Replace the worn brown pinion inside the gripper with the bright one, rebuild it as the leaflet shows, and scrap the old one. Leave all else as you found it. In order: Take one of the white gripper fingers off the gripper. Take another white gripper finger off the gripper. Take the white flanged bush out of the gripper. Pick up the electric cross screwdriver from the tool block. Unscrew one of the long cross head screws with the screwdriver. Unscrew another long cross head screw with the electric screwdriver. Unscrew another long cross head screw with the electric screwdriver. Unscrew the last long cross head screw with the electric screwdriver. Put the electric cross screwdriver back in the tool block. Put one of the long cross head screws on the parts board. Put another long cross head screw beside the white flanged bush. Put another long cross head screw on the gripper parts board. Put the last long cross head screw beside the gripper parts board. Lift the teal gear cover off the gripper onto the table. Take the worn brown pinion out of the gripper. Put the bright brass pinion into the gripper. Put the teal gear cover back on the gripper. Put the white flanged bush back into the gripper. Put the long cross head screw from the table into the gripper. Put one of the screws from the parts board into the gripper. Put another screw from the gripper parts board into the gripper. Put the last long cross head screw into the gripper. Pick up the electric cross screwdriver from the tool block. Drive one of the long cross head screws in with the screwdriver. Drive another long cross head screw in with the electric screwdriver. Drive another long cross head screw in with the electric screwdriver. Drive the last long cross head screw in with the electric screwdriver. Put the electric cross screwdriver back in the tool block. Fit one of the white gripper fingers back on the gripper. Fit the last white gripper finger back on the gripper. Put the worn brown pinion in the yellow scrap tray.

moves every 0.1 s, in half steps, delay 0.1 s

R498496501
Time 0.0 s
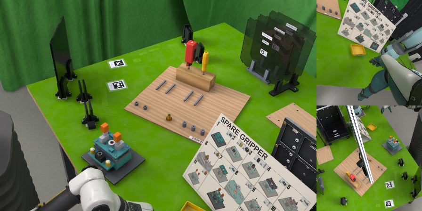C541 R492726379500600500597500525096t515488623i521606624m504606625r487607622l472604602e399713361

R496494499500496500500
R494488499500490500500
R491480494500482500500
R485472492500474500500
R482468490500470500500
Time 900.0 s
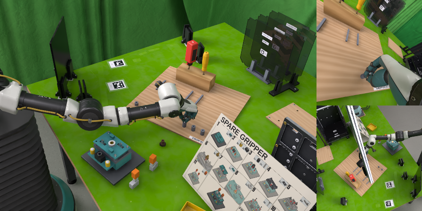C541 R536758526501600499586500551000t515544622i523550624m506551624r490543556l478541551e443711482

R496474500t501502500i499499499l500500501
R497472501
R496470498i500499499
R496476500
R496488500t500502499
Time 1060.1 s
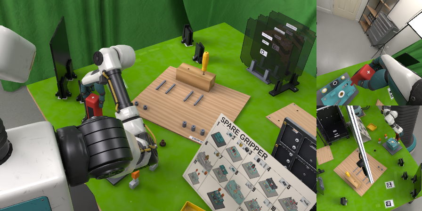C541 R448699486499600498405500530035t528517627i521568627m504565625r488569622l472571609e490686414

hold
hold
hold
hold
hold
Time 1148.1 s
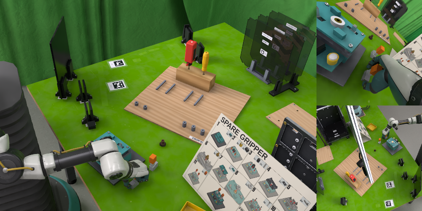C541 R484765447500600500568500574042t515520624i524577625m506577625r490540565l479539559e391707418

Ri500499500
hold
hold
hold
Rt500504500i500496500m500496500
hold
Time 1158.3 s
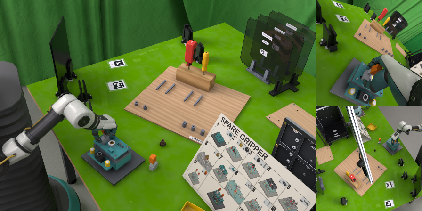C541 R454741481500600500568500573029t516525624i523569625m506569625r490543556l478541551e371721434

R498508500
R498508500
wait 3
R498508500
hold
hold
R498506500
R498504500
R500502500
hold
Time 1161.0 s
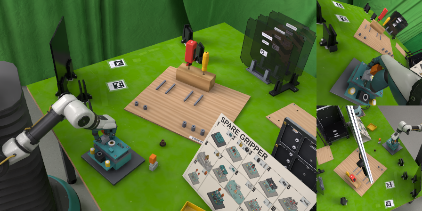C541 R454741481500600500568500573029t515525624i523569625m506569625r490543556l478541551e371721434

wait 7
R498496502t500512497i499494498m500494498
Rt500501500i500499500m500499500
Rt500498500i500502500m500502500
Rt500496500i500504500m500504500
R498492500t500490500i500511500m500511500r500499502l500499501
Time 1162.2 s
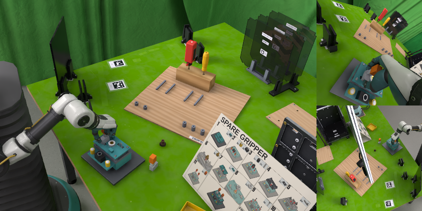C541 R454741482500600500568500573033t515523624i523570625m506570625r490543556l478541551e371721434

R498488500t500488500i500513500m500512500r500499504l500499504
Rt500492500i500508500m500508500l500499503
R498496502r500499506l501499505
Rr500499505l501499504
Rr500499505l501499504
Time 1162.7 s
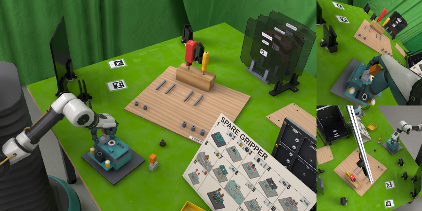C541 R454740481500600500568500573056t515511624i523582625m506582625r490541561l478540555e371721434

Rr500500502
R498488502r500500501
R498474502r500500501l500500501
R500454502
R500436500
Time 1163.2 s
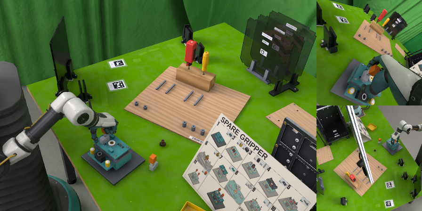C541 R454738481500600500568500573056t515511624i523582625m506582625r490541566l479539559e372720433

R504428499
R510434500
R528450498
R551472492
R569492485
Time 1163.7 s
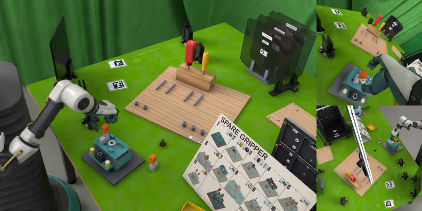C541 R457723481500600500568500573056t515511624i523582625m506582625r490540566l479539560e383716429

R572504485500498500500
R569510485500496500500
R563514486500494500500
R558522485500492498500
R558528485500490498500
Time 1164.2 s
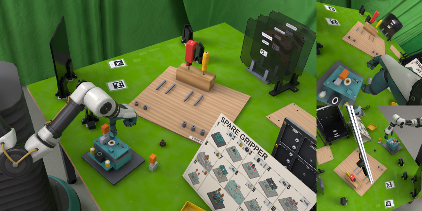C541 R474724477499600500566500575056t515511624i523582625m506582625r490540566l479539560e395711429

R560532485500490498500
R562530484500490500500
R564530484500490500500
R566528484500490498500
R561534486500492498500
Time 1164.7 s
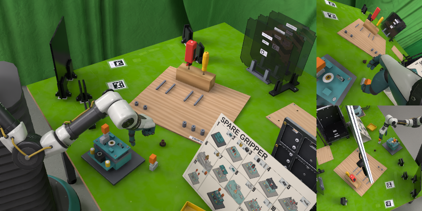C541 R490733472499600500559501581056t515511624i523582625m506582625r490540566l479539560e405707434

R549542488
R535544492498498498500
R521536495
R510524498
R502510500
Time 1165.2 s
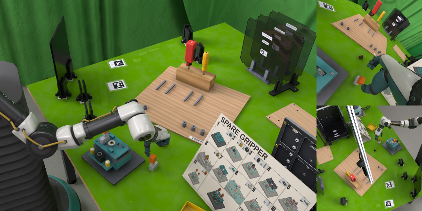C541 R503743470499600499556501583056t515511624i523582625m506582625r490540566l479539560e413703442

hold
R498494500500500500500
hold
R496498501t500501500
R494506501t501507499i500497500m500497499r500500499l500500499
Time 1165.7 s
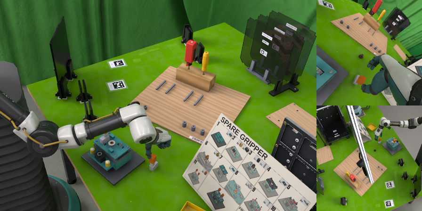C541 R503745469499600499556501583056t515511624i523582625m506582625r490540566l479539560e413703443

R494514499t500501500i500499500m500499500r499500500l500501500
R493522497500498500500t501508499i500495500m500496499r500500499l500500499
R495530497t500498500i500500501m500500501r500500501l500500501
R496534499
R496534501i500502500
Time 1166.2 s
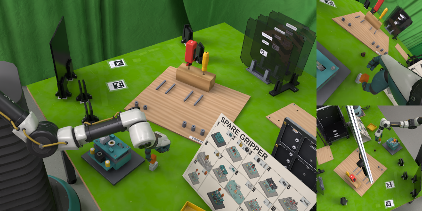C541 R503751469499600499555501584049t515516624i523579626m506579625r490540566l479539560e413703443

R496536503
R496536503
R496536501
R496534499l500500499
R496528499
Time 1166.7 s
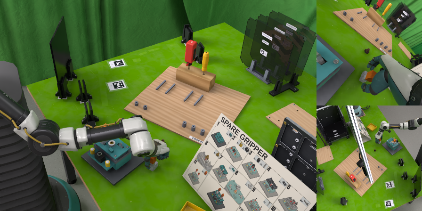C541 R502761469499600499555501584052t515513624i523581625m506580626r490540567l479539560e413704445

R498516500
R498506502
hold
hold
hold
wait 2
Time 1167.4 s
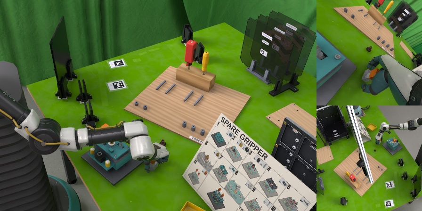C541 R502765469499600499555501584053t515513624i523581625m506580626r490540567l478539559e413704447

R496494501
hold
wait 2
Rt500505501i500495500m500496500
R500496502t500507500i500497500m500496499r500500499
Rt500504500i500496500m500496500
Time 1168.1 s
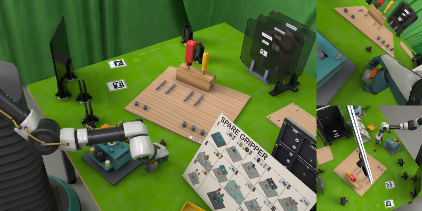C541 R502765468499600499555501584048t515515624i523578625m506578626r490540567l478539559e413704446

Rt500508499i500496500m500495499
Rt500499500i500499500m500500501
R496496501m500501500
hold
Rt500504500i500495500m500494500
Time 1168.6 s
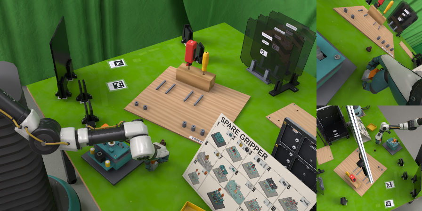C541 R502765469499600499555501584042t515519624i523576625m506576625r490540566l478539559e413704447

Ri500495500m500495500
Ri500495500m500495500
Rt500504500i500495500m500494500
Ri500495500
Rt499500500i500499500m500499500
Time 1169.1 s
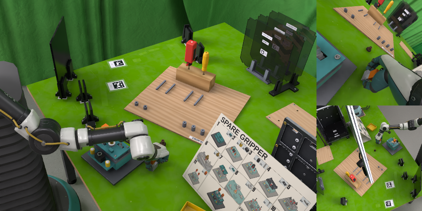C541 R502765469499600499555501584032t515522624i524570626m506569626r490540566l478539559e413704447

Rt501510498i500496499m500497498r500500499l500500499
Rt502521494i499492497m500492496r500500497l501500497
Rt503526492i499489497m499489495
Rr500500497l501501497
Rt502525493i498487497m499487496r500500497l501501498
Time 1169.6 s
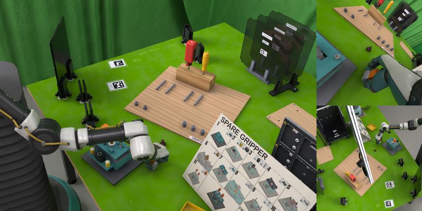C541 R502765468499600499555501584029t516525624i524569625m506568625r490540563l479539557e413704447

Rt501521494i498488497m500489496l500500498
Rt500516496i499490498m501491497r500500497l500500498
Rl500500498
Rt500517496r500501497l500501498
Ri498491498l500501498
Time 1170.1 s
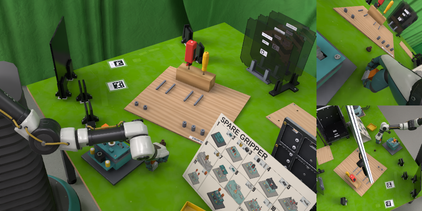C541 R502765469499600499555501584029t516524624i524568625m506568625r490540559l479540553e413704447

hold
Rr500501498l500501499
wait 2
R496482501r499501499
R496466503
R496450503
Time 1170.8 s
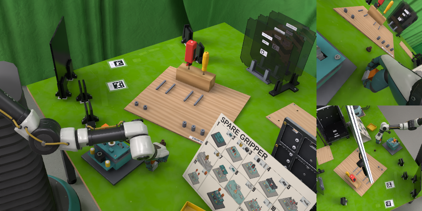C541 R502765469499600499555501583030t515524624i524568625m507568625r490542556l478542551e413704446

R495440505
R492434503
R490434504
R490434504
R487436506
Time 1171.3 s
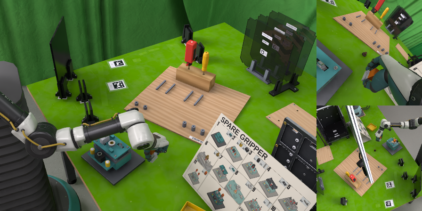C541 R501750469500600499555501583030t515524624i524568625m507568625r490542556l478542551e411704442

R477444506500504500500
R463452508500508500500t502518495r500501500
R451460508500512500500t502520495
R442466507500514500500t503522494i499489497m499490497
R438476508500512502500t503524492i498488496m499489496
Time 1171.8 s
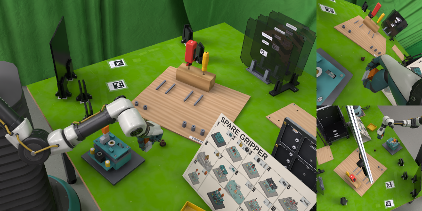C541 R495737471500600499559501581029t515524624i524568626m507568625r490543556l478542551e406707436

R441484509500510502500t502525492i498487496m499488496
R441490509500508500500t501525492m500486495
R439494510500506500500m501485495
R439496512500504500500
R443498513500504502500
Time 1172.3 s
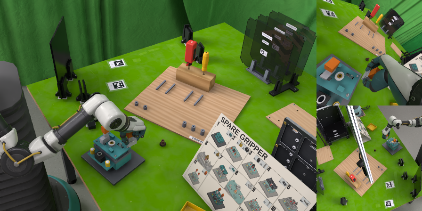C541 R479734472500600499566501575025t517527624i524565624m505569626r490543556l478542551e394711428

R453502511t499524492i499491498
R467506509
R483504507500500500500t498520494i499493499m500486495
Rt498516496i498495499m500487496
R498498502
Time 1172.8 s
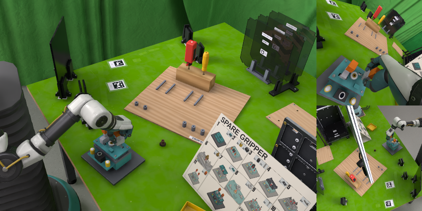C541 R469735474499600499568501574026t516527624i525564625m506569626r490543556l478542551e386713425

hold
Rt500517495
hold
hold
hold
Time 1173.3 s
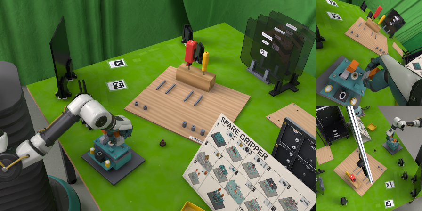C541 R469735474499600499568501574026t515526624i524565625m506569626r490543556l478542551e386713426

hold
R500498502
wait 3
R498498502500498500500
R496500503502496500500
R496502501504494497500
R496502499504492497500
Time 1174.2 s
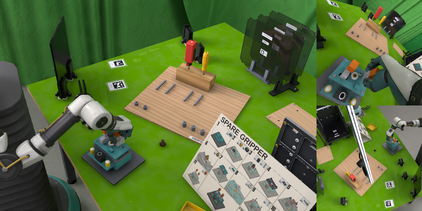C541 R469736474500600500566500575026t515526624i524565625m506569626r490543556l478542551e386713425

R496502501504492497500
R496502501502492498500
R494504501504492497500
R496502501504492499500
R498500500502494500500
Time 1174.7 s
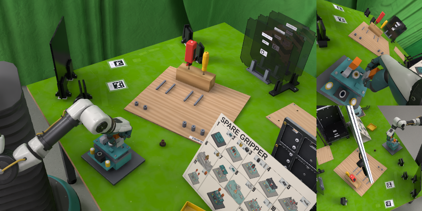C541 R468737474502600503561496580026t515526624i524565625m506569626r490543556l478542551e385711421

R498498500502496500500
hold
hold
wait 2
R501498504i499496498m500487494
hold
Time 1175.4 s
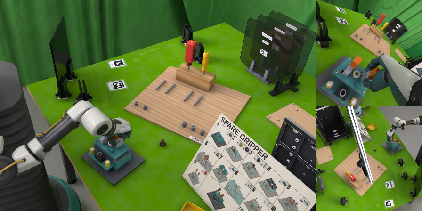C541 R468738474501600505559495581026t515526624i524565625m506569626r490543556l478542551e385710419

R499500504
R498500502
R498502502
R500504500
R498504502
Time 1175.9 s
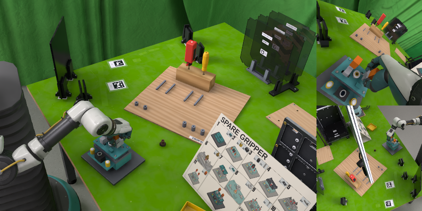C541 R468738474501600505559495581026t516526624i524565624m506569625r490543556l478542551e385711420

R498504502
R496502503
R498502502
R498504502
R498504502
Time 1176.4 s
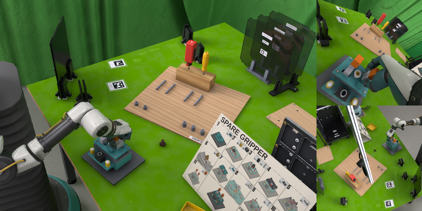C541 R468740474501600505559495581026t515526624i524565624m506569625r490543556l478542551e384711420

R500504502
R500504502
R500504502
R498502500
R498504500t501521494i499496500m499487495
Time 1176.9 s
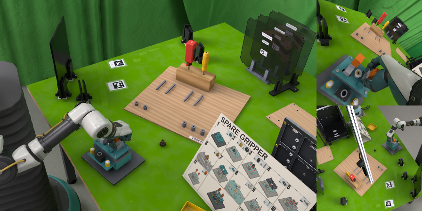C541 R468741474502600505559495581026t515525624i524564624m507569625r490543556l478542551e384712421

Rt501523493i499495500m499486495
R498506502t501525492i498493499m499484494
R500498502m500484494
hold
Ri499494498
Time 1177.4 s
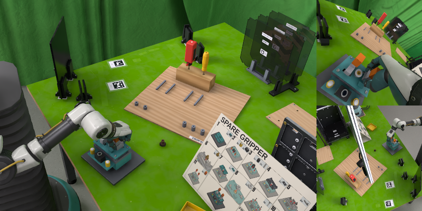C541 R468741474502600505559495581025t515526624i523564625m505569625r490543556l478542551e384712421

R500498502
hold
hold
R500500502
R500502502
R500504502
R500506502
hold
R500506502
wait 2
R500508502
hold
R500506502500500500500
hold
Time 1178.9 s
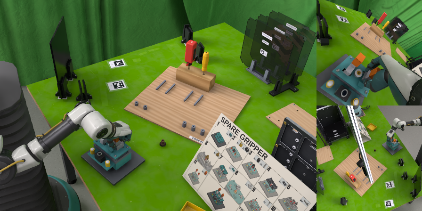C541 R468742474502600505558495581025t515526624i524563625m506569625r490543556l478542551e384712421

hold
R500504502
R500502502
R500500502
R500498502
R500496502
R500494502
hold
R500492502t500518495i499498500m500486495
Rt500517495
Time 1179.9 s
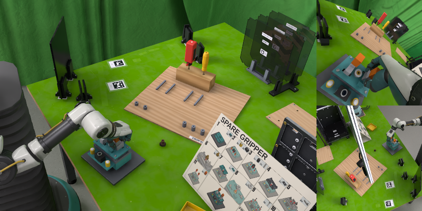C541 R468741474502600505558495581025t515526624i524563625m506569625r490543556l478542551e384712420

Rt500518495i499497499
Rt500521494i499495498m500484494
Rt501523493i499493498m500483493
Rt501525492
hold
Ri498494498
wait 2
R498496502t500513497i499497499m500491497
R498498502t501500500i501500500m500499500
Rt500498500i500502500m500502500
Rt500496500i500504500m500504500
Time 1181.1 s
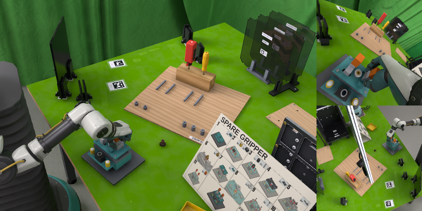C541 R468741474502600505558495581027t515525624i524564625m506570626r490543556l478542551e384712420

R498494502t500491500i500513500m500510499r500499502l500499501
R498490502t500486500i500520500m500514499r500500504l500499504
R498490502t500489500i500514500m500509499r500497506l501499504
Ri500506500m500503500r500498507l500499505
Rt500499500l500499504
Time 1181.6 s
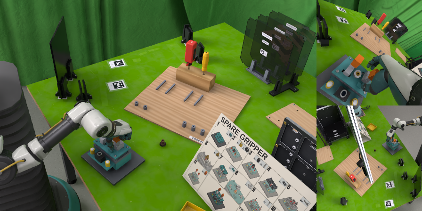C541 R468740474502600505558495581056t515512624i524582625m506583625r490542560l478540554e384711420

Rr500500503l500499504
Rr500500502
R498486500
R498466500
R498450500
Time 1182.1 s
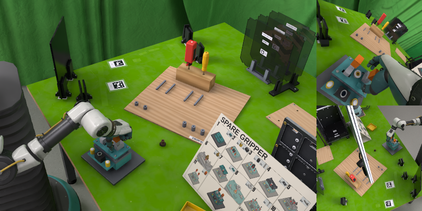C541 R468739474502600505559495581057t515511624i524583625m506583625r490540566l478539559e385711420

R500444500
R500444502
R500446502
R499446504
R496448503
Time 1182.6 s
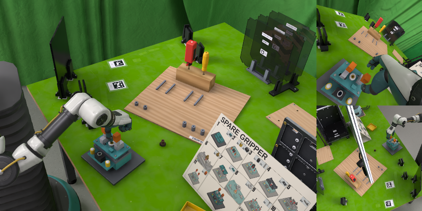C541 R468727474502600505558495581057t515511624i524583625m506583625r490540566l478539560e389706414

R498458502
R498478502
R498492502
hold
hold
